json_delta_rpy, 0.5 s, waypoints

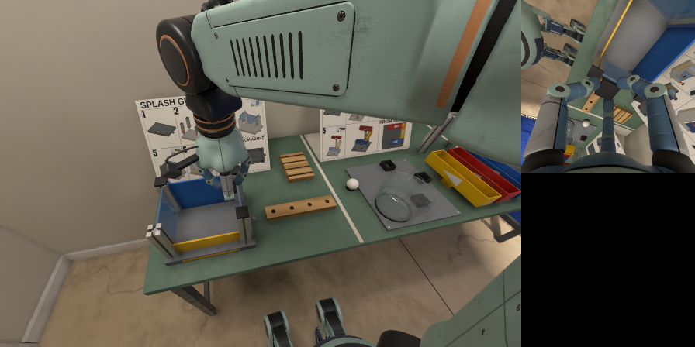R 327 209 247, 0 0 -100, 100 2 0, 30, tips 0 -22 146, 20 11 146, -21 13 146. Base. Head -12 48. Camera 61 195 574, 65 -14 -74, -21 -98 0

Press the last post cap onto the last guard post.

{"arm": {"position": {"x": 0.0, "y": -0.7, "z": 0.2}, "grip": 0.11, "thumb": {"thumb_x": 0.0, "thumb_y": 6.2, "thumb_z": -2.1}, "index": {"index_x": -12.5, "index_y": -5.0, "index_z": -5.1}, "middle": {"middle_x": 13.6, "middle_y": -5.5, "middle_z": -5.9}}, "base": {"forward": -7.4, "left": 66.4, "turn_left": 0.1}, "head": {"pan": 0.2, "tilt": 0.0}}
